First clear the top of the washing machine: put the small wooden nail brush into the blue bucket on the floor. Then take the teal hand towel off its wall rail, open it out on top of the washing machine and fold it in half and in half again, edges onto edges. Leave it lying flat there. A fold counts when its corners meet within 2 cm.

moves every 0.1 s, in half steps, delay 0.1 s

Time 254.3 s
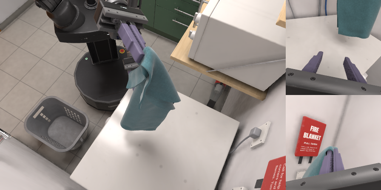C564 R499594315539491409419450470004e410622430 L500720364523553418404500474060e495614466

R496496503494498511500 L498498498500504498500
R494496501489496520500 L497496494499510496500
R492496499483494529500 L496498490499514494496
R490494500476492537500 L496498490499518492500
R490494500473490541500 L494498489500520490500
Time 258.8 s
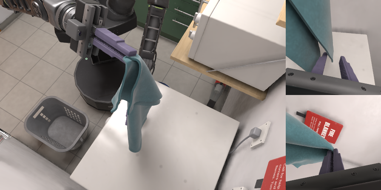C564 R494590314575488434531418549004e387634412 L489724321482547414409526533035e515638445

L494500479
L496500487
L497498494
hold
L500498502
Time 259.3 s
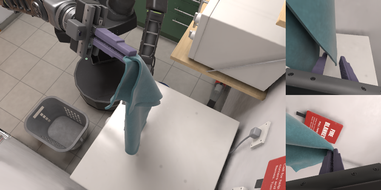C564 R494590314575488434531418549004e387634412 L488724316482547414409526533035e514642442

L500498502500500500464
hold
hold
hold
hold
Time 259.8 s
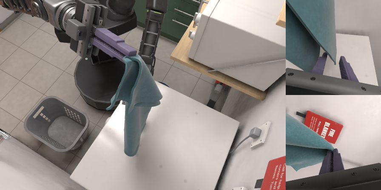C564 R494590314575488434531418549004e387634412 L488724316482547414409526533032e514642442

hold
hold
hold
hold
hold
